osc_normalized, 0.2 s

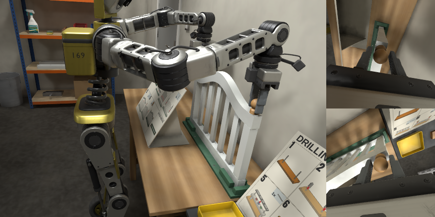R 464 -457 320, 0 0 -100, -20 -98 0, 41. L 459 -1 319, 0 0 -100, 100 1 0, 41. Base. Camera 43 -1019 588, 22 88 -41, 98 -21 5

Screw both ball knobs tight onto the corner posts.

[0.000, 0.001, 0.000, -0.012, 0.004, -0.006, 0.37, 0.000, 0.000, -0.006, 0.000, -0.001, -0.005, 0.36, 0.000, 0.000, 0.000]
